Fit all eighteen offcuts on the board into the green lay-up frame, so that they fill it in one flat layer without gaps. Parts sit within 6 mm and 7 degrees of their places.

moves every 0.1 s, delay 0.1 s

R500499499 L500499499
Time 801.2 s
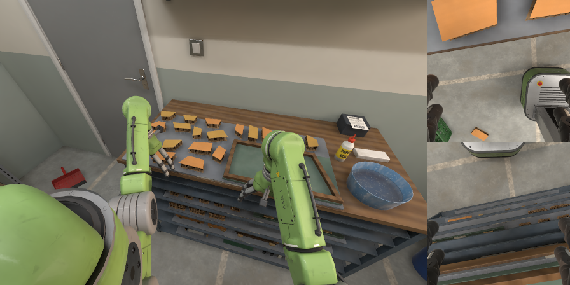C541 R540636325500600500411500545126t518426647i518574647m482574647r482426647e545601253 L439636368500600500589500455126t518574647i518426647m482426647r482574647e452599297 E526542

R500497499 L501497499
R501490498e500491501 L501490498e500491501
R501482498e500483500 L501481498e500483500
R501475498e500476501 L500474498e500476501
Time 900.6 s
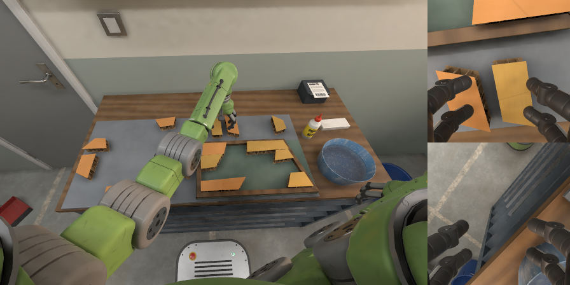C556 R627647284500600500431500573064t518460647i518540647m482540647r482460646e562608251 L505654379500600500400500501059t518537646i518463647m482463647r482537646e475598308 E497556

L489503506501488501500
L494504502501495500500
L497505499
L499503498500500500500
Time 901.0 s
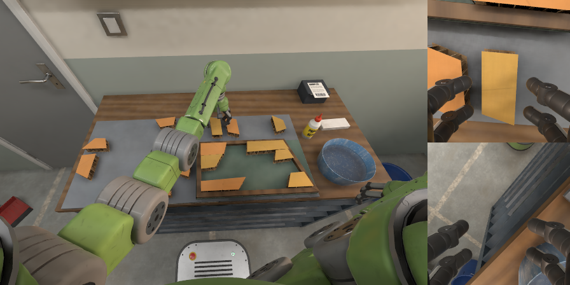C556 R627647284500600500431500573064t518460647i518540647m482540647r482460646e561608251 L502656381500600500401500490059t518537646i518463647m482463647r482537646e474598309 E497556

hold
hold
hold
L499503498
L499508498
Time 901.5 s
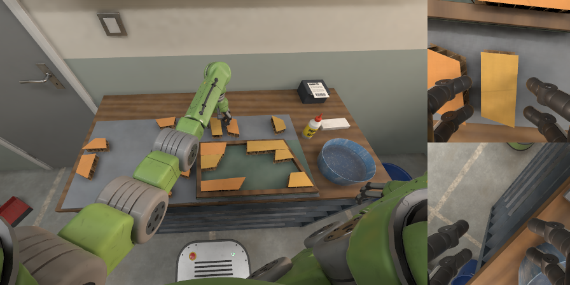C556 R627647284500600500431500573064t518460647i518540647m482540647r482460646e562608251 L502656381500600500401500490059t518537646i518463647m482463647r482537646e474598309 E497556

L499512498
L499513499t500498500i500503500m500503500r500497500
L499512499t500497500i500505500m500504500r500496500
L499507499t500493500i500510499m500510499r500490499
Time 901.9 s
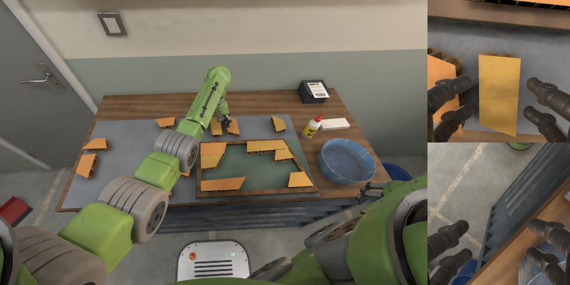C556 R627647284500600500431500573064t518460647i518540647m482540647r482460646e562608251 L502662381500600499401500490057t518536646i518464647m482464647r482536646e474599309 E497556

Lt500499500i500502500m500502500r500499500
L499500499i500498500m500498500
Lt500502500
Lt500497500i500503500m500503500r500498500
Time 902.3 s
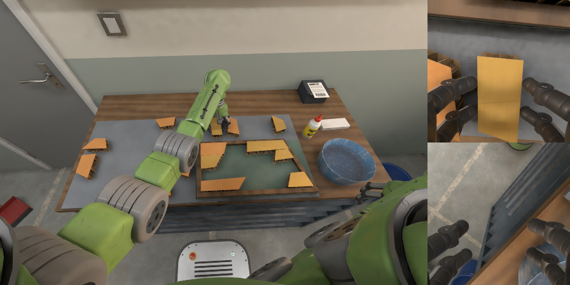C556 R627647284500600500431500573064t518460647i518540647m482540647r482460646e561608251 L502663381500600500401500490050t518534646i518468647m482468647r482533646e474600309 E497556

Lt500495500i500505500m500505500r500495500
hold
Lt500499500i500505500m500501500r500500501
Lt500498499i500505499m500505499r500496499
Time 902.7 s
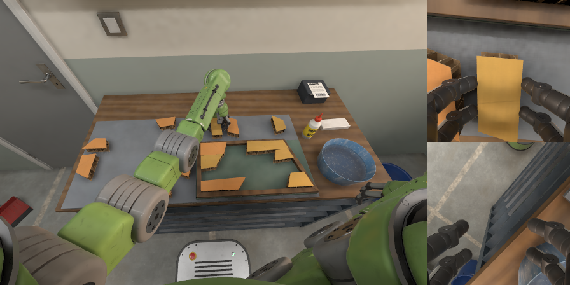C556 R627647284500600500431500573064t518460647i518540647m482540647r482460646e562608251 L502663381500600500401500490044t518531646i518471647m482470646r482531646e474600309 E497556

Lt500494499i500510498m500510498r500490498
Lt500490498i500513497m500514497r500485497
Lr500486497
hold
Li500513497
hold
L499498498
L499493498
L499485498
L499473498
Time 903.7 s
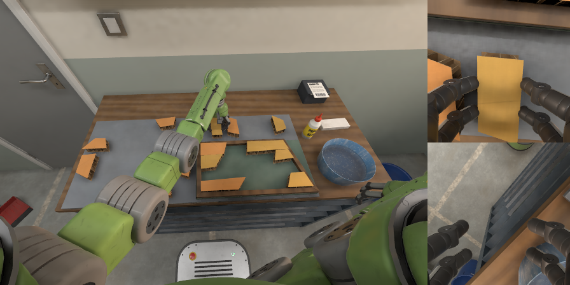C556 R627647284500600500431500573064t518460647i518540647m482540647r482460646e562608251 L502661381500600500401500490043t518530646i518471647m482470646r482531646e474599308 E497556

L499466497500501500500
L498472491500506500500
L498483482500512500500
L498494468499522500500
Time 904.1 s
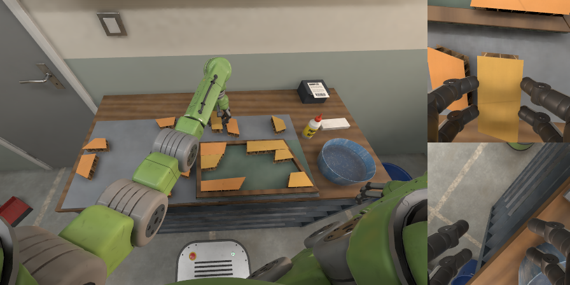C556 R627647284500600500431500573064t518460647i518540647m482540647r482460646e561608251 L502650379500600501400500495043t518530646i518471647m482470646r482531646e473599306 E497556

L497498456499531500500e495530470
L496501446499539501500
L496500440499544501500
L496500437499547501500
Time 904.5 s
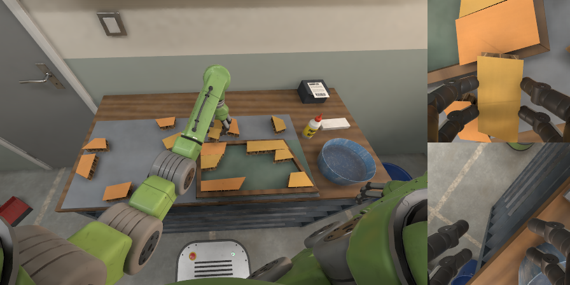C556 R627647284499600500431500573064t518460647i518540647m482540647r482460646e562608251 L501649363500600501406500533043t518530646i518471647m482470646r482531646e471609295 E497556

L496501436498547501500
L496501438498546501500
L496501441498544501500
L497501450498537501500
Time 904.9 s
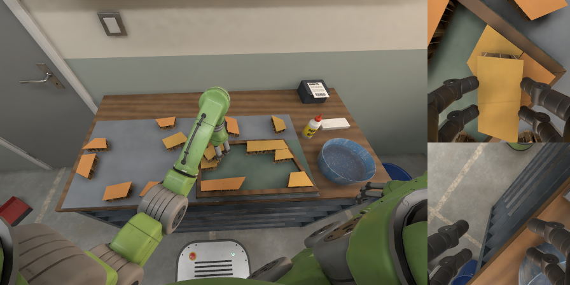C556 R627647284499600500431500573064t518460647i518540647m482540647r482460646e562608252 L499649335500600502453498588043t518530646i518471647m482470646r482531646e464616269 E497556

L497501461498529501500
L498501475498518500500
L499501487498510500500
L499501495
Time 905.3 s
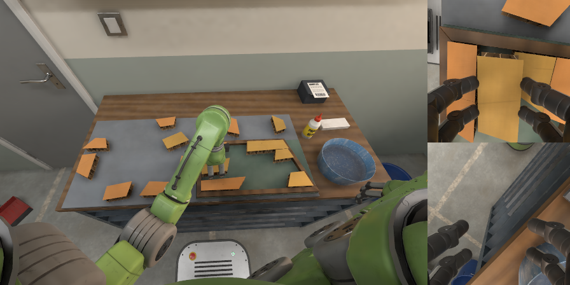C556 R628647285500600500431500573064t518460647i518540647m482540647r482460646e562608252 L499649322500600501486499599043t518530646i518471647m482470646r482531646e460615261 E497556

hold
hold
hold
L499502498
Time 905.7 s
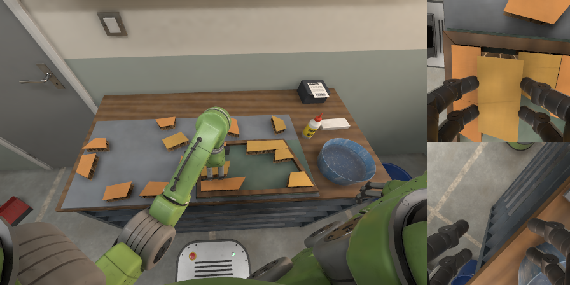C556 R627647284500600500431500573064t518460647i518540647m482540647r482460646e562608252 L498649320500600500490500599043t518530646i518471647m482470646r482531646e460615260 E497556

L500506498
L500511499e499505497
L499515499e498505496
L497514498e497505495
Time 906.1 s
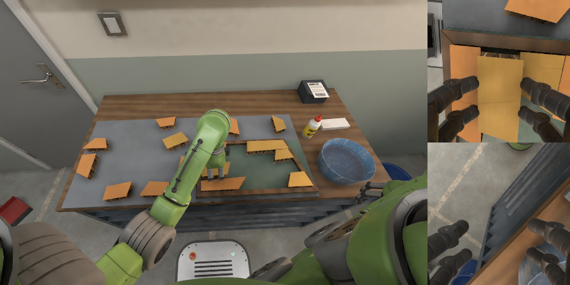C556 R627647284500600500431500573064t518460647i518540647m482540647r482460646e562608252 L499652320500600500490500599043t518530646i518471647m482470646r482531646e460616260 E497556

L495510497e496504495
L496505497e497502495
L497502497t500494499i500510498m500510498r500490498e498500497
L498501498t500498499i500503499m500503499r500497499e499499498
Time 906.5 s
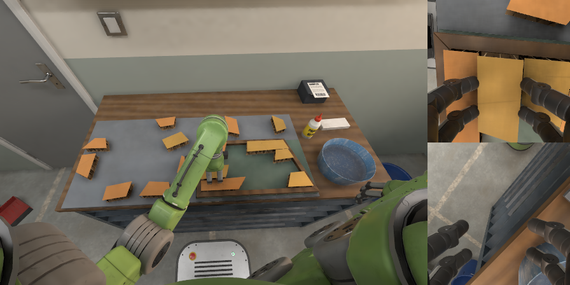C556 R627647284500600500431500573064t518460647i518540647m482540647r482460646e562608252 L498657320500600500489500599043t518530646i518471647m482470646r482531646e458617258 E497556

Lt500501500i500499500m500499500r500501500e499499498
Lt500501500i500498500m500498500r500501500
Lt500502500i500498500m500498500r500501500
Lt500502500i500497500m500498500r500502500
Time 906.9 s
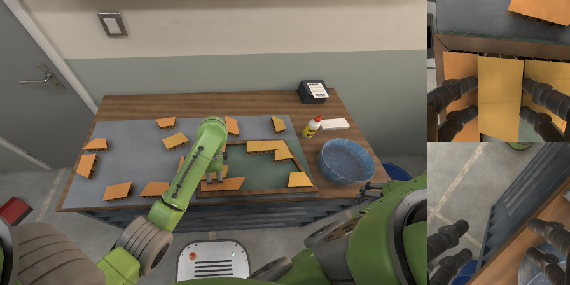C556 R627648284500600500431500573064t518460647i518540647m482540647r482460646e562608252 L497657320500600500489500599047t518532646i518469646m482469646r482533646e458617257 E497556

Lt500504500i500494500m500495500r500504500
Lt500503500i500493500r500505500
Li500494500
Li500496500r500504500
Li500497500
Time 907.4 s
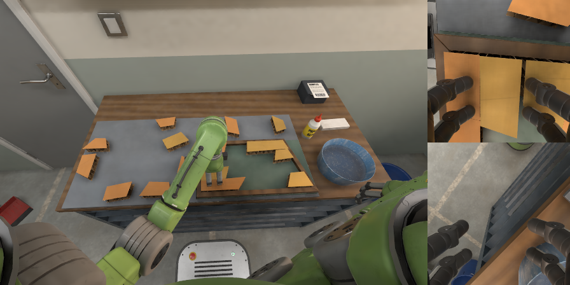C556 R627648284500600500431500573064t518460647i518540647m482540647r482460646e562608252 L497657320500600500490500599057t518536646i518463646m482464646r482537646e458617257 E497556

Li500501500
hold
Lr500501501
Lr500499500
L499499499i500501500
L499496499r500499500
L499493499t500498500i500503500m500502500r500497500
L498492500500498500500i500504500m500504500r500496500
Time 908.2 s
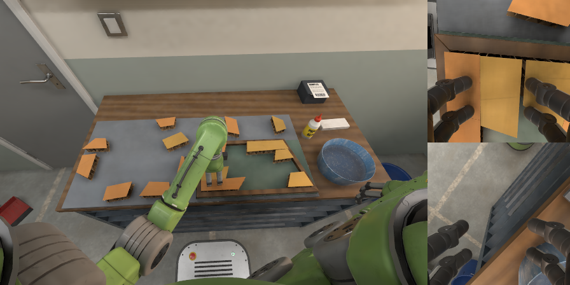C556 R627648284500600500431500573064t518460647i518540647m482540647r482460646e562608252 L497657320500600500490500599057t518536646i518463646m482464646r482538646e458617257 E497556

L496493500500496500500t500494499i500509499m500509499r500491499
L492495502500490500500t500499500i500501500m500501500r500499500
L486498504500482500500t500501500m500498500
L479499507501473500500r500503501
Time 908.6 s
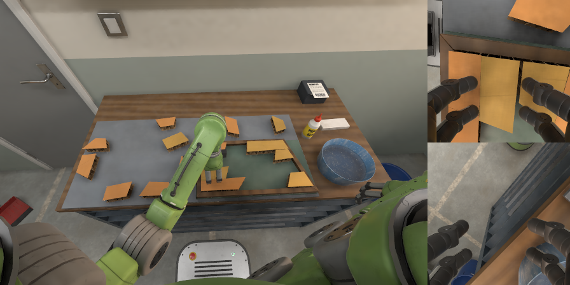C556 R627648284500600500431500573064t518460647i518540647m482540647r482460646e562608252 L496654320500600500483500598046t518532646i518469646m482470646r482532646e458615258 E497556

L473499509501465500500
L469499510500460500500i500499500
L467500511500458500500
L467500511500458500500e494500502
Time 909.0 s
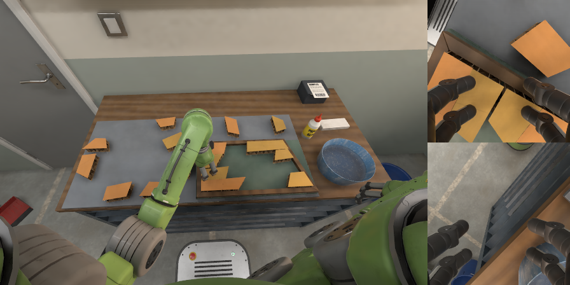C556 R627648284500600500431500573064t518460647i518540647m482540647r482460646e562608252 L484654325500600500433500575052t518534646i518466646m482466646r482535647e454612257 E497556

L469499510500459500500e495502503
L473499509500464500500e495501503
L477499507500470501500e496499503
L484502504500480501500e498502502
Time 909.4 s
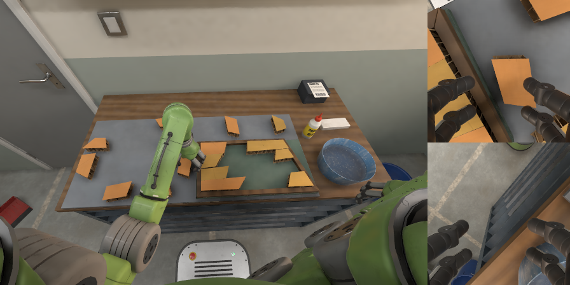C556 R627647284500600500431500573064t518460647i518540647m482540647r482460646e562608252 L472653329501600500404501528052t518534646i518466646m482466646r482535647e452612258 E497556

L490504502501488501500e499505501
L496505501e499506500
L499505500500498500500e500504500
L500503499
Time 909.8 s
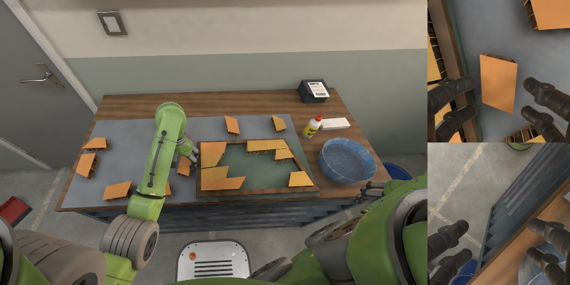C556 R628646284500600500431500573064t518460647i518540647m482540647r482460646e562607252 L469655331500600500401500512052t518534646i518466646m482466646r482535647e452613259 E497556

hold
hold
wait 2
L499504499
L499508499
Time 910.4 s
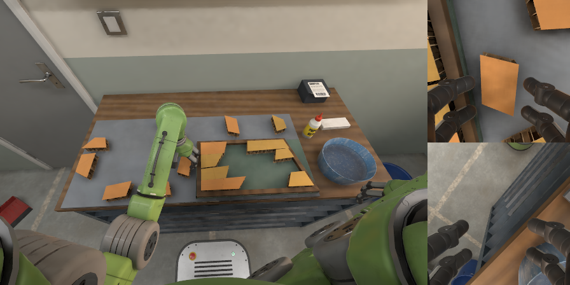C556 R628646284500600500431500573064t518460647i518540647m482540647r482460646e562607252 L469655331500600500401500512052t518534646i518466646m482466646r482535647e452613259 E497556

L499512499501501500500
L499513500i500501500m500501500r500498499
L499512499i500500501m500500501r500499499
L499508499i500500501r500499500
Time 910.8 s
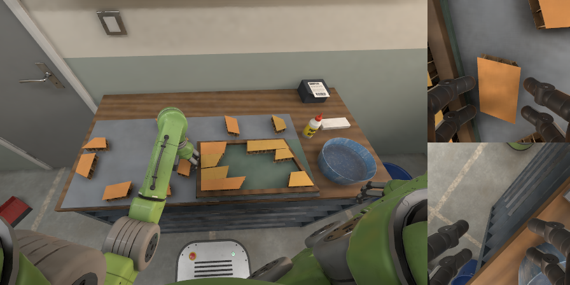C556 R628646284500600500431500573064t518460647i518540647m482540647r482460646e562607252 L469660331500600500401500513052t518534646i518466646m482466646r482534647e452616258 E497556

Li500499500
hold
L500499499i500500499
Lt500496501i500505500m500506500r500495500
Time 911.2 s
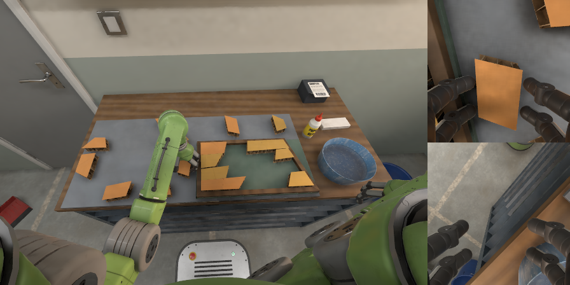C556 R628646284500600500431500573064t518460647i518540647m482540647r482460646e562607252 L469662331500600500401500513052t518534646i518466647m482466647r482534647e452617258 E497556

hold
Lt500495500i500505500m500506499r500495500
L499500499t500499500i500501500m500502500r500499500
Lt500495498i500506498m500507498r500494498
Lt500492498i500512497m500512497r500488497
Lt500490498i500515497m500515496r500486497
Li500514497
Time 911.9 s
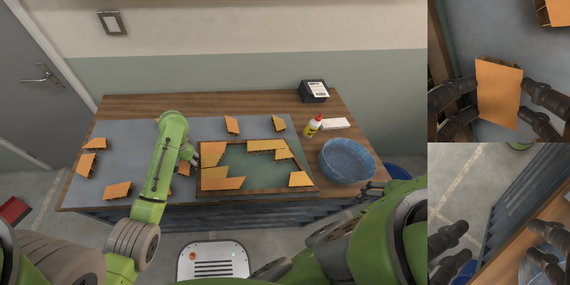C556 R628646284500600500431500573064t518460647i518540647m482540647r482460646e562607252 L469662331500600500401500513044t518530647i518470646m482471647r482529646e452617258 E497556

hold
Lt500491498
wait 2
L499494499
L499487499
L500475499
L501467499
